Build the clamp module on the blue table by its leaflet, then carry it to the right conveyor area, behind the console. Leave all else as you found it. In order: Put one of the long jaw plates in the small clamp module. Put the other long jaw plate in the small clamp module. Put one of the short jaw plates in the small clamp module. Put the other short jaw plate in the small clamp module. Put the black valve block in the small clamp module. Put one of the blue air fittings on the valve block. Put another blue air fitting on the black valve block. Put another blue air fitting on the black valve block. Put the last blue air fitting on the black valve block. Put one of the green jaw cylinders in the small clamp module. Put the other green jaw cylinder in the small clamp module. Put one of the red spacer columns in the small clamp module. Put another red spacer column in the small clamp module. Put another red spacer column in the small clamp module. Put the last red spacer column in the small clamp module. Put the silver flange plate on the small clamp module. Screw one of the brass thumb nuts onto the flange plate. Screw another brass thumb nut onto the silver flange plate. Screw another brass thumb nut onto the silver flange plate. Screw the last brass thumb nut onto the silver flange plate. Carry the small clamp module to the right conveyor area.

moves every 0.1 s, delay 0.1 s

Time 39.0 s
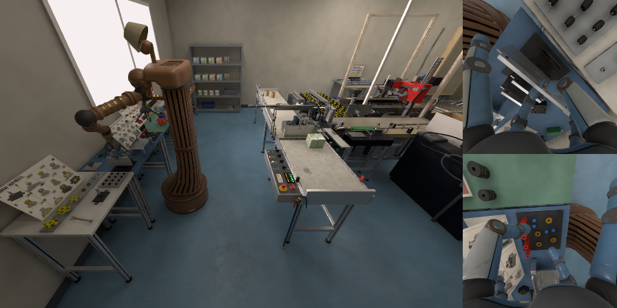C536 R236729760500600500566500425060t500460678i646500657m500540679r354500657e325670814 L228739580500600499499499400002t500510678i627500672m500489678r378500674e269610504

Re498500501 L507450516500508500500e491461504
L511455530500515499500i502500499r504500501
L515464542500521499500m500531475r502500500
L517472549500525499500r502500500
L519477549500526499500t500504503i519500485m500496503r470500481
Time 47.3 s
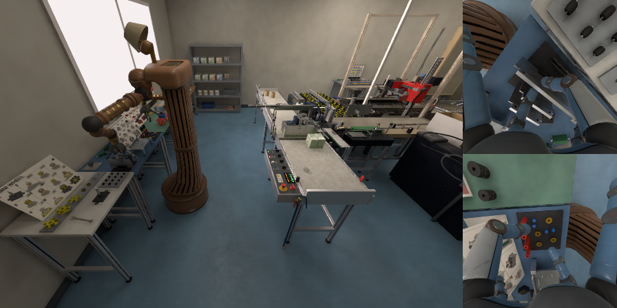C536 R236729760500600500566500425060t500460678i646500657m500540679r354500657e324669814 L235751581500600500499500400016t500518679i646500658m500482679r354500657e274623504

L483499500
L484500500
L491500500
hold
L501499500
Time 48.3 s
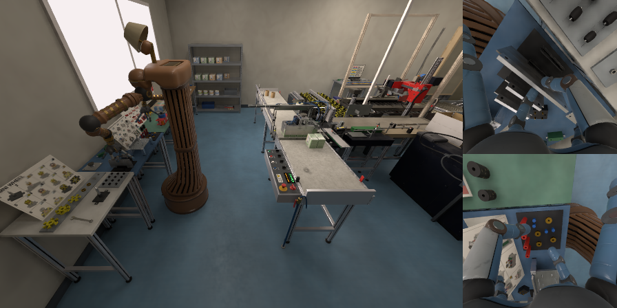C536 R236729760500600500566500425060t500460678i646500657m500540679r354500657e325669814 L227752581500600500499500400014t500517679i646500658m500483679r354500657e270623506

Lt500494500m500506500
L501498501t500494500m500506500
L502491500t500499499m500502499
L502481500t500490493i498500502m500517489r502500502
L501470500t500480486i494500505m500531477r506500505
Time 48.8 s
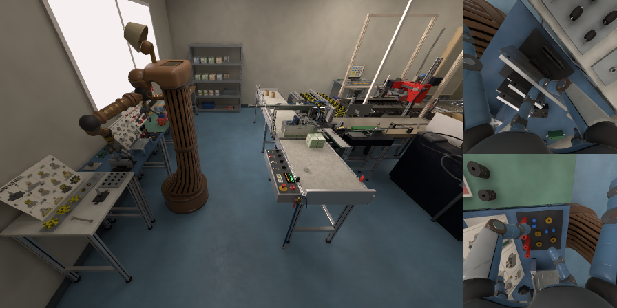C536 R236729760500600500566500425060t500460678i646500657m500540679r354500657e325669814 L228748582500600500499500400000t500510678i646500658m500490678r354500658e270620505

L501461501t500476484i491500508m500533474r508500507e500472496
L503455506500503500500t500478485i492500507m500530476r508500506e497464497
L506452514501508500500t500503503i505500495m500496504r495500496
L511456529500515500500t500500502m500499503
L516464541500521500500t500499502m500500503
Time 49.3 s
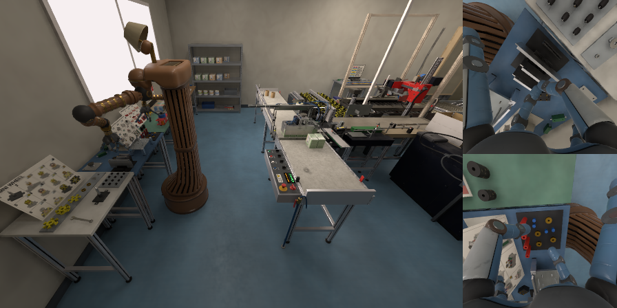C536 R236729760500600500566500425060t500460678i646500657m500540679r354500657e325669814 L230724588499600500487500401000t500509679i639500663m500491678r356500660e268603505

L519471548500525499500t500495497i506500495m500507496r498500498
L520475550500527499500t500483489i503500498m500524484r502500501e457487530
L520477552500527500500t500474482i498500502m500536472r506500505e454489535
L521479552500527500500t500472480i492500506m500538469r508500506e454493539
L522480552500527499500i492500506r506500505e454494543
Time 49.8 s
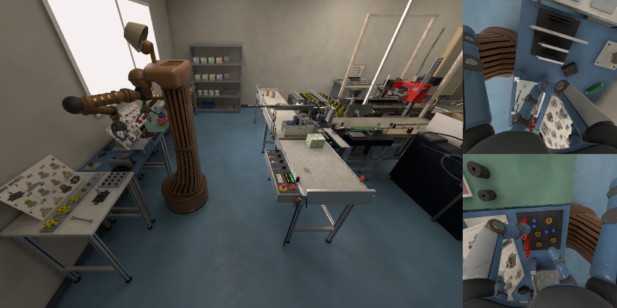C536 R236729760500600500566500425060t500460678i646500657m500540679r354500657e325669814 L241709616499600500440499420000t500506678i639500664m500493678r365500666e245596522

L522481551500528499500i492500506r504500503e455494549
L521481552501528499500t500474481i492500505r502500501e458493554
L520481552501527500500i492500505r502500501
L521484552500527500500i493500504r502500501
L522490552500528499500i493500504r505500503
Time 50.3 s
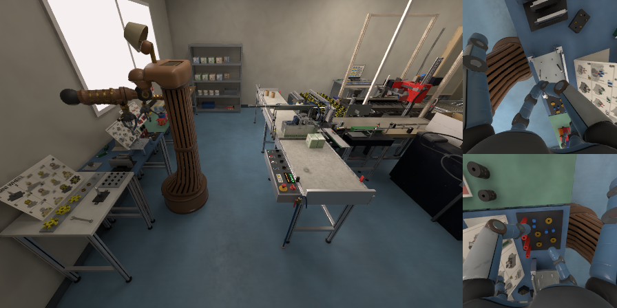C536 R236729760500600500566500425060t500460678i646500657m500540679r354500657e325669814 L252699646499600500407499462000t500506678i627500672m500493678r370500670e221593554

L520505550501527499500i493500503r505500503e473508564
L518520544501524500500i495500503r505500503
L512537527501515500500i495500502r504500502
L506550510501506500500i495500502
L502549500i497500501r503500501
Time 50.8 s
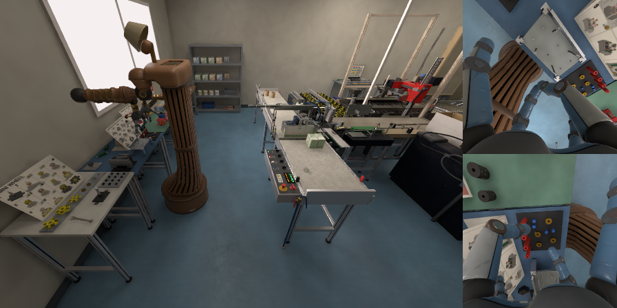C536 R236729760500600500566500425060t500460678i646500657m500540679r354500657e325669814 L260714666500600499400500498000t500506678i617500676m500493678r377500674e211606582

L501541497i498500501r503500501
L501531498r503500501e501521501
L501522499r504500502e501514503
L501511499r504500502
L501503499
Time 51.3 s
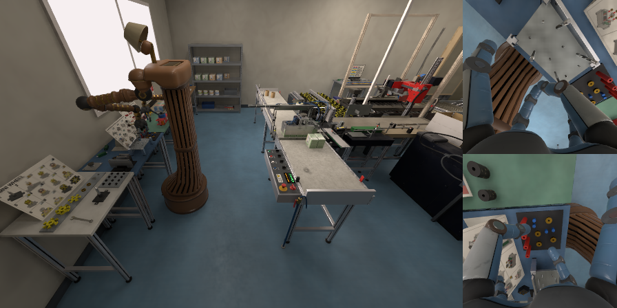C536 R236729760500600500566500425060t500460678i646500657m500540679r354500657e325670814 L260730665500600500400500497000t500506678i615500677m500493678r383500677e212617583

hold
hold
hold
hold
hold
L501499498
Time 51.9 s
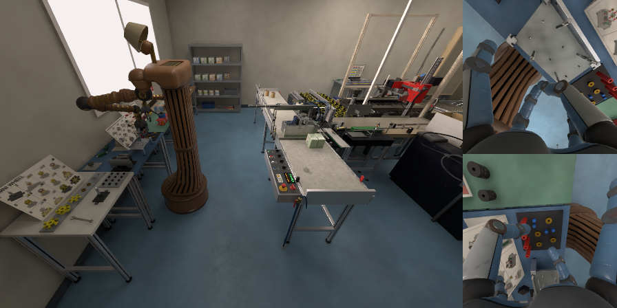C536 R236729760500600500566500425060t500460678i646500657m500540679r354500657e325670814 L260730665500600500400500497000t500506678i615500677m500493678r384500677e212617583

hold
hold
hold
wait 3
L499490495500498500500t500477483i503500498m500534473r498500499
L497482489500495500500t500491492i515500492m500517487r486500492
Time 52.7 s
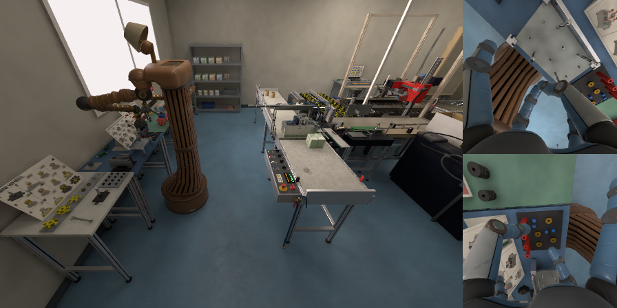C536 R236729760500600500566500425060t500460678i646500657m500540679r354500657e325670814 L259728664500600500400500496000t500506678i616500677m500493678r384500677e212615582

L493487476501488500500t500508500i522500487m500496498r478500487
L488498462501481500500t500513501i522500486m500487501
L483506451500476500500i517500487r484500489
L481511445500473500500r489500491
L481514444501471500500i506500495e535500433
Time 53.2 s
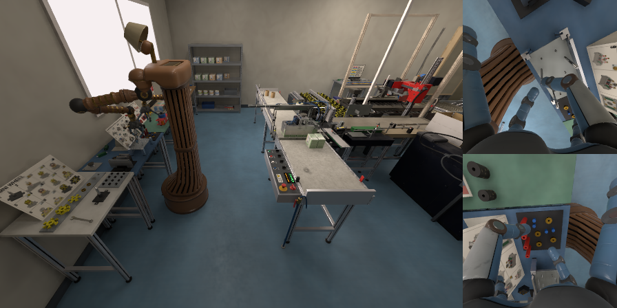C536 R236729760500600500566500425060t500460678i646500657m500540679r354500657e325670814 L251727643500600501409500459018t500519679i644500659m500482678r358500661e222614552

L481514445501471500500
L481513445500472500500
L481513445500472499500
L480513445500472499500
L480513445500471500500
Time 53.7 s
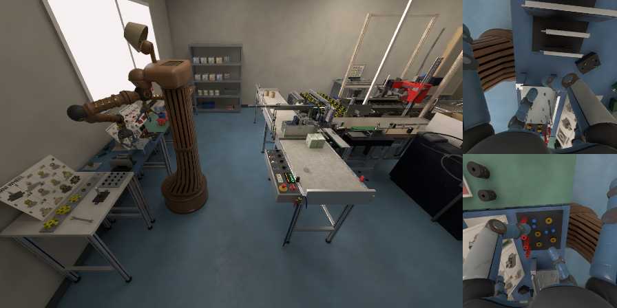C536 R236729760500600500566500425060t500460678i646500657m500540679r354500657e325669814 L239735613501600502444502417019t500520679i646500657m500481679r354500657e246613521

L481513445500472500500
L482513447500473500500
L483511453500476500500
L486510462500480500500e524501486
L490508472500485500500
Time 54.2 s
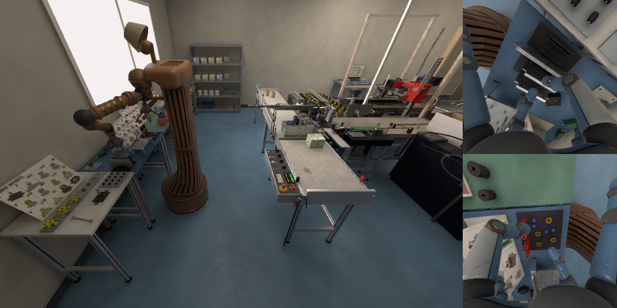C536 R236729760500600500566500425060t500460678i646500657m500540679r354500657e325669814 L229742586500600503490503401019t500520679i646500657m500481679r354500657e267614506

L494507482500490500500
L498504492
L500501498
hold
hold
hold
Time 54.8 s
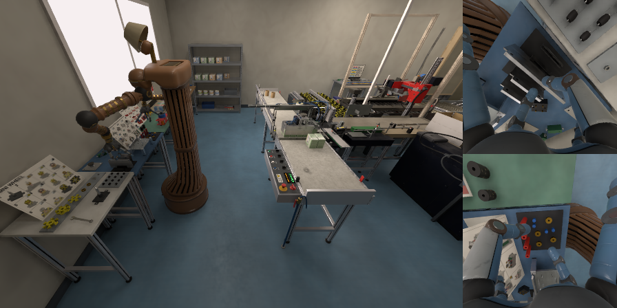C536 R236729760500600500566500425060t500460678i646500657m500540679r354500657e325669814 L227744581500600503499503400019t500520679i646500657m500481679r354500657e271615504

L501499500
hold
L501499501
hold
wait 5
L501507501498499500500
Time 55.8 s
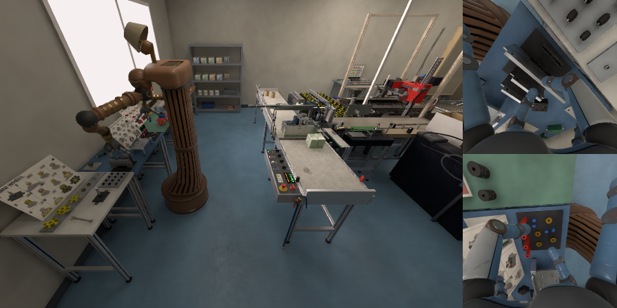C536 R236729760500600500566500425060t500460678i646500657m500540679r354500657e325669814 L227744581500600503499503400019t500520679i646500657m500481679r354500657e271615504

L501515502497499500500
L501517502498500500500
L501514501
L502508500499500501500
hold
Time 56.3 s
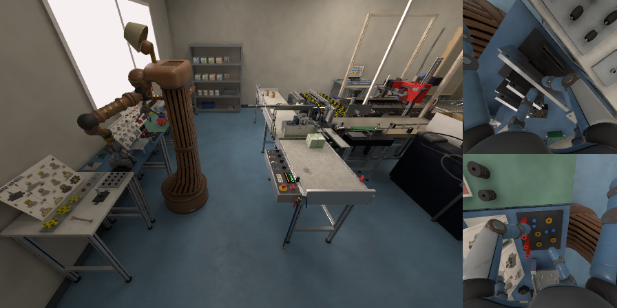C536 R236729760500600500566500425060t500460678i646500657m500540679r354500657e325669814 L227751581500600500499500400018t500520679i646500657m500482678r354500657e268621506

hold
hold
Lt500497500m501500501
Lt500495500m501503501
Lt500495500
Lt500495500m500504500
